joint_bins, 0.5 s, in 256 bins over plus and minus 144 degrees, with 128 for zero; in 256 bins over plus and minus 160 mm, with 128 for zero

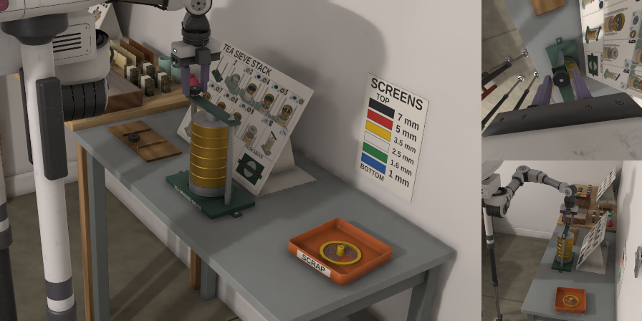R joints -83 108 90 112 73 83 -113, 649 199 255, 0 -1 -100, 100 -8 0, 39. Torso joints 683. Base. Camera -330 -1236 959, 55 70 -46, 80 -60 5

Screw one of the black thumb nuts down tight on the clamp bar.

128 131 130 128 126 125 96 43 128 128 128 128
